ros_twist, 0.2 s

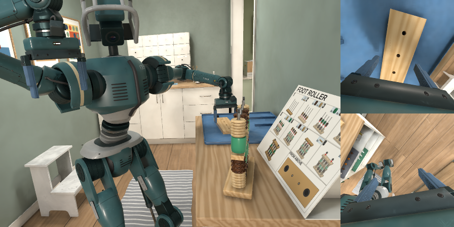R 259 -326 345, 0 0 -100, 0 -100 0, 110. L 246 519 45, 0 0 -100, -74 -67 0, 96. Base. Camera 841 -560 408, -66 71 -25, 74 67 -7

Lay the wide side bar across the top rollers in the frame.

right_twist: {linear: {x: 0.000, y: 0.000, z: 0.000}, angular: {x: 0.00, y: 0.00, z: 0.00}}
right_gripper: {position: 0.110}
left_twist: {linear: {x: 0.003, y: 0.005, z: -0.064}, angular: {x: 0.00, y: 0.00, z: 0.00}}
left_gripper: {position: 0.096}
cmd_vel: {linear: {x: 0.000, y: 0.000}, angular: {z: 0.00}}
